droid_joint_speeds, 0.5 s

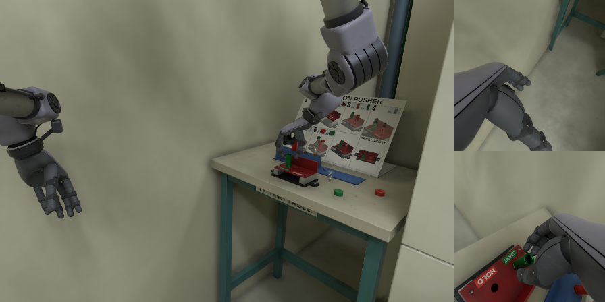R joints 1 30 77 65 -64 -72, 406 -408 944, 0 -2 -100, 59 81 -2, 31, tips 15 24 124, 23 70 125, 5 70 125, -11 40 66, -27 38 59. L joints -39 6 114 21 -70 8, 128 230 934, -52 -32 -79, -84 1 54, 96, tips 15 12 123, 26 -105 124, 5 -106 125, -16 -106 122, -40 -102 103. Torso joints 730. Base. Camera -488 -38 1253, 94 -15 -30, -16 -99 1

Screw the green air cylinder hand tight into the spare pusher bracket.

[0.70, -0.22, -0.88, -0.47, -0.95, -1.56, 0.99, 0.000, 0.019, -0.004, -0.001, -0.016, -0.002, 0.000, -0.013, -0.002, 0.000, 0.000, 0.000, 0.000, 0.000, 0.000, -0.01, 0.00, 0.00, 0.00, 0.00, 0.00, 0.00, 0.000, 0.000, 0.000, 0.000, 0.000, 0.000, 0.000, 0.000, 0.000, 0.000, 0.000, 0.000, 0.000, 0.000, 0.000, 0.000, 0.000, 0.000, 0.000]
